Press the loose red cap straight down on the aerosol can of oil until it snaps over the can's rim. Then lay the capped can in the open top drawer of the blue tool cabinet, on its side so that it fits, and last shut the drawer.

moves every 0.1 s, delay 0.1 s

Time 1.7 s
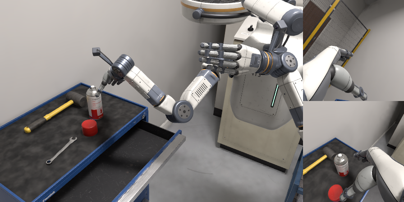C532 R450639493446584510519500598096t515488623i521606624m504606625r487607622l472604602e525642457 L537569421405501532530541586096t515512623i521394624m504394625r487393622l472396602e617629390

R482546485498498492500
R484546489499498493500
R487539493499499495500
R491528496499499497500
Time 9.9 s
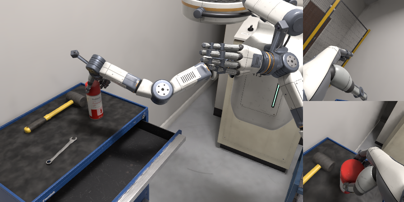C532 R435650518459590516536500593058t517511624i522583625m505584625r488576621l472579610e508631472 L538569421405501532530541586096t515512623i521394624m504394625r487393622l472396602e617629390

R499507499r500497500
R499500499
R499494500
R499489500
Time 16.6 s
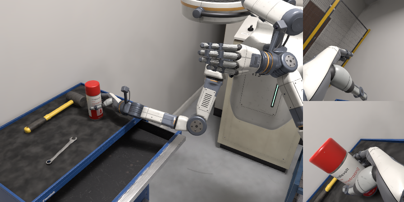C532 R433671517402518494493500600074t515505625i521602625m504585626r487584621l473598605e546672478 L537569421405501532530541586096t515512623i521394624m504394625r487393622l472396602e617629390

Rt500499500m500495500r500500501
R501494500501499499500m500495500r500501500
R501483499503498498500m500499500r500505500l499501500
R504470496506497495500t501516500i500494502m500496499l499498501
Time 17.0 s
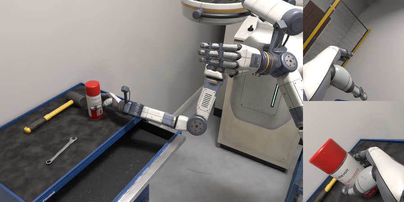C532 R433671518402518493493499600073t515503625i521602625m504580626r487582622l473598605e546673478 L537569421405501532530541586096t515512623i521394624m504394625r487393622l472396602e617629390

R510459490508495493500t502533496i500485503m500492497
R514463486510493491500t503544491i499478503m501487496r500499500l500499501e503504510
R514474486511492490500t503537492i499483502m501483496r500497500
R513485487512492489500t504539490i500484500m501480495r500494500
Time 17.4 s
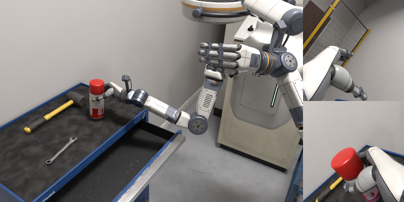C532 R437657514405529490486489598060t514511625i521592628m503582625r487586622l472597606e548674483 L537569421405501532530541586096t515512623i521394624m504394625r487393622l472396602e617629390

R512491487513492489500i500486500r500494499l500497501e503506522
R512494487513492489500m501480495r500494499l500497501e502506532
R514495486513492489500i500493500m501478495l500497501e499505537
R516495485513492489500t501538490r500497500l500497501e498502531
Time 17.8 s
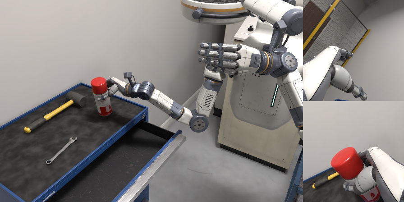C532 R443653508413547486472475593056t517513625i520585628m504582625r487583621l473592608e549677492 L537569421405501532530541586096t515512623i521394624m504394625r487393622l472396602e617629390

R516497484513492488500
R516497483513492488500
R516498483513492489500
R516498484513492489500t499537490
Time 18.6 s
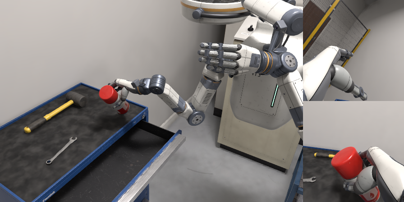C532 R458653494437578493441458568056t517513625i520586628m504582626r487583622l473587610e545676502 L537569421405501532530541586096t515512623i521394624m504394625r487393622l472396602e617629390

R513502486512492489500t498537490i501492500r501496500e492497496
R515506484512492489500e500500486
R520511479513492488500e505501483
R523517475513492488500t498537490i501494501r501494499e505502492
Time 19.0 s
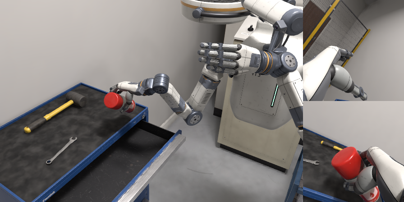C532 R465655488452587503426458552055t516513625i520585628m504582626r487583622l473587610e543676499 L537569421405501532530541586096t515512623i521394624m504394625r487393622l472396602e617629390

R523523475513492488500e505502503
R521528478512493488500e507503504
R519529480512493489500
R516527483510493490500
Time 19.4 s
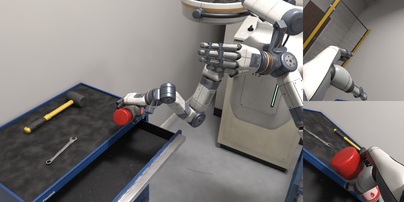C532 R475665478466593515414463536056t516513625i520587628m504582626r488583621l473587610e546676498 L537569421405501532530541586096t515512623i521394624m504394625r487393622l472396602e617629390

R511519488507495493500
R507510493504498496500
R503503498502499498500
hold
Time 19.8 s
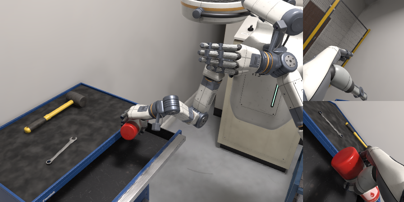C532 R480674473475594524409469525056t516513625i520587628m504582626r488583621l473587610e549677498 L537569421405501532530541586096t515512623i521394624m504394625r487393622l472396602e617629390

hold
R501510499500500497500
R503522499499500494500
R504534499498500492500
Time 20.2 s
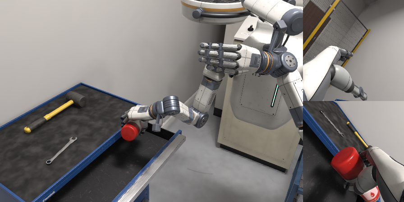C532 R481676473477594524408471525056t516513625i520587628m504582626r488583621l473587610e549677498 L537569421405501532530541586096t515512623i521394624m504394625r487393622l472396602e617629390

R505540498497501490500
R504541498498500492500
R503536499499500496500t497537490i501491500r500495500
R502527500
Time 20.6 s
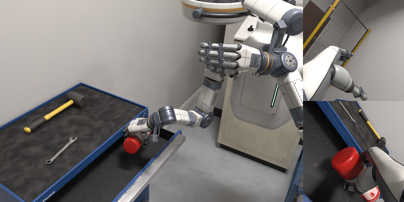C532 R483693472489597521405483526056t516513625i520587628m504582626r488583621l473587610e555679500 L537569421405501532530541586096t515512623i521394624m504394625r487393622l472396602e617629390

R501518500
R500513500t499537490i501494500r500493500
R500512500
R500512500
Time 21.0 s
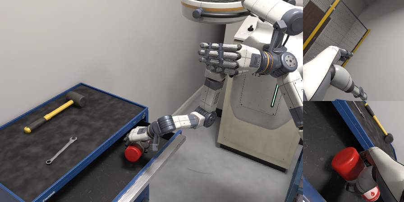C532 R483703472490597521405485526055t514513625i521585628m504582626r488584622l473587610e559679502 L537569421405501532530541586096t515512623i521394624m504394625r487393622l472396602e617629390

R500512500
R501512500
R501512500t500528494i500496500m500483496r500495499l499501500
R500508500t500509499i500498500m500494499r500498500l500501500
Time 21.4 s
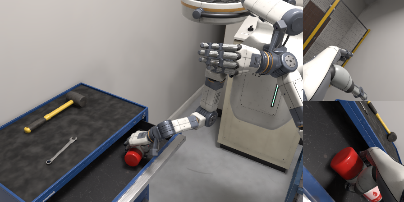C532 R483708472490597521405485526055t513514624i522585628m504582626r487584622l473587610e560679503 L537569421405501532530541586096t515512623i521394624m504394625r487393622l472396602e617629390

Rt501498500i500501500m500501500r500501500
Rt501496500i500503501m501504500r500503500l500503499
Rt501495500i499502501m501506500r500506500l500504498
Rt501481499i499513498m501518499r500514500l499512495
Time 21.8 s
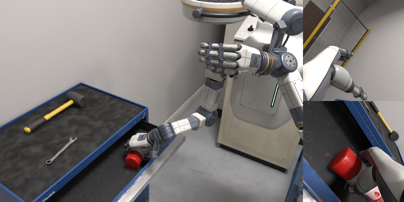C532 R483710472490597521405485525060t513511624i522587628m504583626r487585622l473589609e560679503 L537569421405501532530541586096t515512623i521394624m504394625r487393622l472396602e617629390

Rt502480499i499517496m500515499l499509496
Rt501488499i500516496m500509499l500505498
Rt501499500i500508498
hold
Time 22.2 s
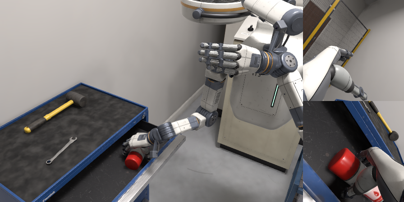C532 R483710472490597521405484526095t515491624i521604625m504600625r487598622l472598605e560679503 L537569421405501532530541586096t515512623i521394624m504394625r487393622l472396602e617629390

Rt500503500i500497501m500499500l500501500
Rt500502500i500494501
Ri500493501
R500498500i500495500
R500489500
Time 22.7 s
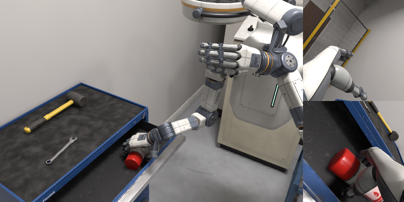C532 R483710472490597521405484526088t515496624i521600625m504598625r487599622l473598606e560679503 L537569421405501532530541586096t515512623i521394624m504394625r487393622l472396602e617629390

R500477500
R500463500500500501500
R500453499499501501500
R501449494499501502500
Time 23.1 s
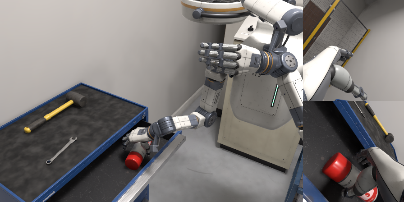C532 R483700472489597521405484526087t515496624i521598625m504598625r487599622l473598606e558679502 L537569421405501532530541586096t515512623i521394624m504394625r487393622l472396602e617629390

R504452487498502503500t500506500i500494500m500494500r500495500l500495502
R510466472497504505500m500489500r500489500
R515482458495505507500t500511500i500489500m500488500r500489500l500492503
R517494450495506508500t500513500i500487500m500488500r500489500l499489501
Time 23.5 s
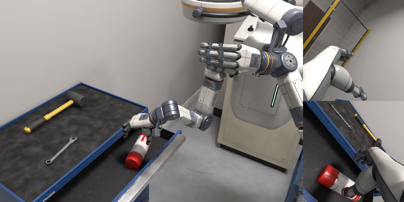C532 R485681466485597517407480530078t515500624i521593625m504593625r487594622l473592608e553678492 L537569421405501532530541586096t515512623i521394624m504394625r487393622l472396602e617629390

R518499449495506508500t500513500i500487500m500488500r500489500l499490500e507495472
R518500448495505507500t500512500i500488500m500488500r500488500l500491499e497493477
R518501449495504507500t500510500i500488500m500488500r500488500l500491499e490491478
R518501449495505507500t500510500i500488500m500488500r500488500l500488500e490488475
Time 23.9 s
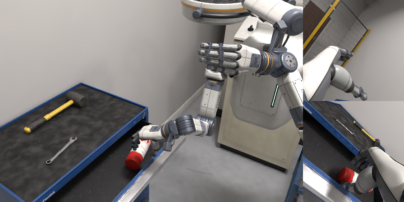C532 R493679443474596512412472539049t515514624i521578625m504578625r487580622l473580609e554675480 L537569421405501532530541586096t515512623i521394624m504394625r487393622l472396602e617629390

R517504450495505507500t500502500i500495500m500495500r500494500l500494500e493486473
R515516454494505507500t500502500i500495500m500495500r500494500l500495500e495487477
R512530464494504506500t500503500i500495500m500495500r500494500l500495500e496491485
R506541480496504505500e494496496
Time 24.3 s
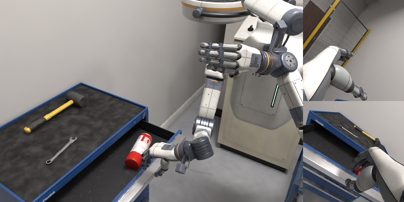C532 R500682422464593507420465548032t515521624i521568625m504568625r487569622l473570609e551670469 L537569421405501532530541586096t515512623i521394624m504394625r487393622l472396602e617629390

R500545495497503503500t500505500i500495500m500495500r500494500l500495500e495501504
R497538502497502502500t500505500i500495500m500495500r500494500l500495500e498503507
R499526502498501501500t500505500i500495500m500495500r500494500l500495500
R500513501t500505500i500495500m500495500r500494499l500495500
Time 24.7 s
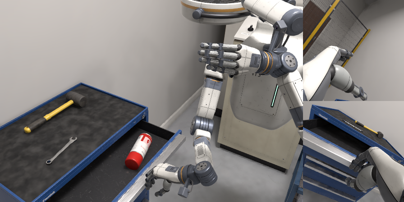C532 R500699417458591505424462554020t515526624i521562625m504561625r487561622l472564609e549669469 L537569421405501532530541586096t515512623i521394624m504394625r487393622l472396602e617629390

Rt500505500i500495500m500495500r500494499l500495500
Rt500505500i500495500m500495500r500494500l500495500
Rt499505500i500495500m500495500r500495500l500495500
Rt499505500i500494500m500495500l500495500
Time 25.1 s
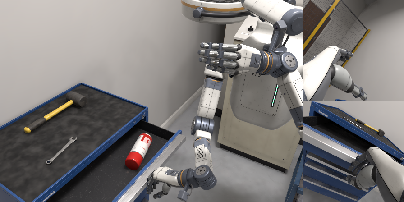C532 R500702417458591504425463554008t516532624i521556626m504555626r487554621l472557609e550669469 L537569421405501532530541586096t515512623i521394624m504394625r487393622l472396602e617629390

Rt500505500l500497500
R498500501t500505500
R491500505t500505500
R485500510t500505500
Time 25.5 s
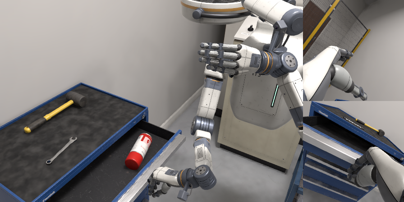C532 R500702417458591504424463554000t515538625i521551626m504551626r487551621l472553609e550669469 L537569421405501532530541586096t515512623i521394624m504394625r487393622l472396602e617629390

R481500513t501507498i500496499m500498499
R476501516t502515495i499492497m500500499
R468502521t502520492i499490496m500499499
R464502524t503529486i498485493m500497498
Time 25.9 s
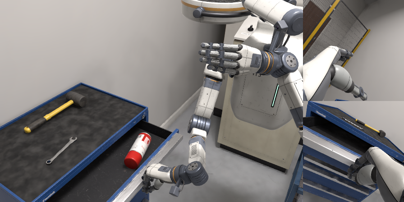C532 R493702422458591504424462554000t515540625i521550626m505546624r487551621l472553609e546670473 L537569421405501532530541586096t515512623i521394624m504394625r487393622l472396602e617629390

R463502525t504529485i499484492m500497498e480501522
R463502525t504529484i497483491m500496497e482500521
R462501526t504530482i495482490m501495497e489501518
R463502526499500500500t506533479i498476488m501495497e491501516
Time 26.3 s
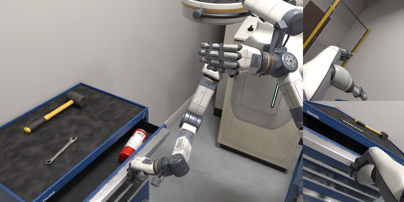C532 R478702431458591504424462554000t515546622i521552626m504545623r487550621l472553609e539671481 L537569421405501532530541586096t515512623i521394624m504394625r487393622l472396602e617629390

R466502524i497477488
R470501520
R476501515
R481501512
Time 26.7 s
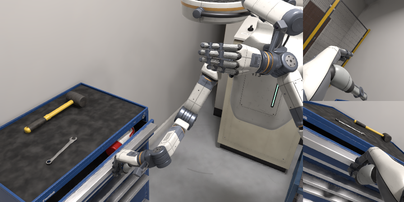C532 R464702440458591504424463554000t516547622i522552626m505545623r487550621l472553609e535670487 L537569421405501532530541586096t515512623i521394624m504394625r487393622l472396602e617629390

R484500511
R485500511t504528483i497479489m499495497
R485501510
R488501509t505532480i497477488m500494496
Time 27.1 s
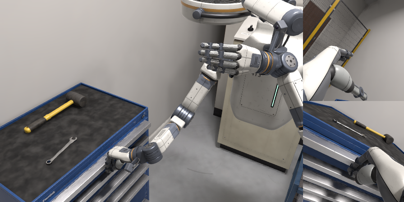C532 R458702445458591503424463554000t515547622i522552626m505545623r487550621l472553609e532669489 L537569421405501532530541586096t515512623i521394624m504394625r487393622l472396602e617629390

R494500504
Rm502496498
Rt504517491i498485493m501500500
Rt504519490i498484493m501499499
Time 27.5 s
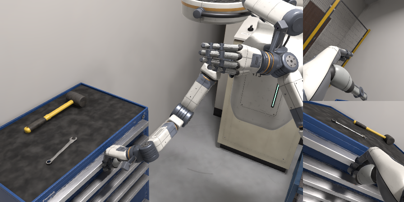C532 R455702446458591504425463554000t514549621i522551626m504544622r487549621l472553609e531669490 L537569421405501532530541586096t515512623i521394624m504394625r487393622l472396602e617629390

Rt504524486i497480491m500498498r500502501
Rt506531480i497476488m500496497
Ri500474487
hold
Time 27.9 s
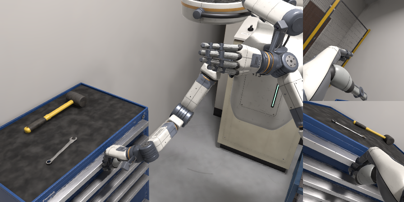C532 R455702446457590504425462554000t515548622i521553626m505543622r488549621l472553609e531669489 L537569421405501532530541586096t515512623i521394624m504394625r487393622l472396602e617629390

Rt506529481
Rm501497498
Rt506528482i497477488
hold
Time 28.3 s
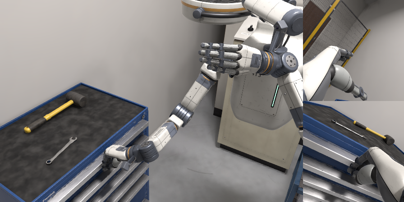C532 R455702446458590504425462554000t514550621i522551626m504543621r488548621l472553609e531669489 L537569421405501532530541586096t515512623i521394624m504394625r487393622l472396602e617629390

Rt506528482
Ri497477488
hold
hold
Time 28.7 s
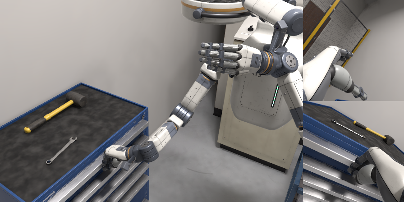C532 R455702446458590504425462554000t514551620i521552626m504543621r488548621l472553609e531669489 L537569421405501532530541586096t515512623i521394624m504394625r487393622l472396602e617629390

hold
hold
hold
hold
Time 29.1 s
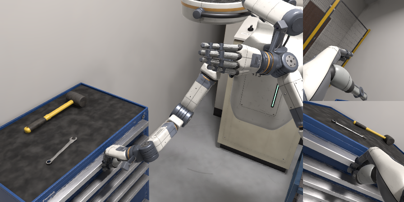C532 R455702446458590504425462554000t514552620i522551626m504543621r488548621l472553609e531669489 L537569421405501532530541586096t515512623i521394624m504394625r487393622l472396602e617629390

R505499498t506526483
R515495491t505520488i497482491m501500499r500504501l500501500
R527486482t502496500i499501499m500510502r499512501l499509501
R533477478t501488504i499503500m500511503r500505500l500506500e516505485
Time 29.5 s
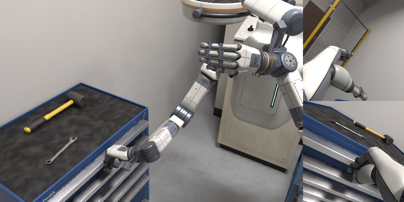C532 R458701445458591504425462554000t514552620i522552626m504544622r488551622l472553609e532669489 L537569421405501532530541586096t515512623i521394624m504394625r487393622l472396602e617629390

R532471478t500473504i500517500m499519503r500516500l500514500
R528469481t500484504i499504499m499512503r500502500l501503499
R521475485t500478502i499514499m500515501r500512500l500510500
R515483490t500477501i499520500m501521501r500516500l499518501
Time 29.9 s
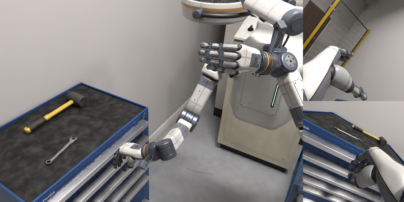C532 R471689436458591503425463554014t515533624i522564626m503560625r487564622l472565609e538671482 L537569421405501532530541586096t515512623i521394624m504394625r487393622l472396602e617629390

R507491495t500467500i500531500m501534500r501526501l499527499
Rt500465499i500535499m501532502r500536500l499528495
Rt500475498i500524498m500525500l501519494
Rt500486498m500515499r500517498l502512495
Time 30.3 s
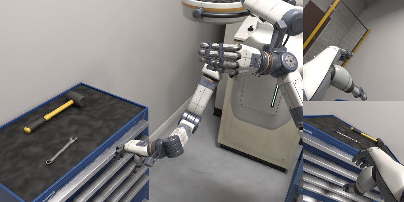C532 R475685433458591504425463554076t515502625i521594626m504591626r488589623l471590609e539670480 L537569421405501532530541586096t515512623i521394624m504394625r487393622l472396602e617629390

Rr500506499l501507497
Rl500505497
Rm500501500r500501500
hold
